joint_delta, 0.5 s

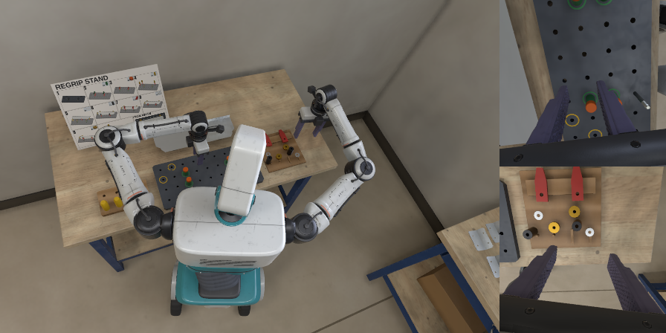R joints 100 49 -81 79 -87 108 -160, 519 -337 188, 0 0 -100, 18 -98 0, 77. L joints 97 35 -89 109 97 -93 6, 415 117 105, 1 -1 -100, -93 -36 -1, 42. Torso joints 356. Base. Camera -293 88 1328, 48 -14 -87, -1 -99 15

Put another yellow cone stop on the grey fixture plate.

R504498501498501504500500 L512700506662521485464500 T497 B500500500
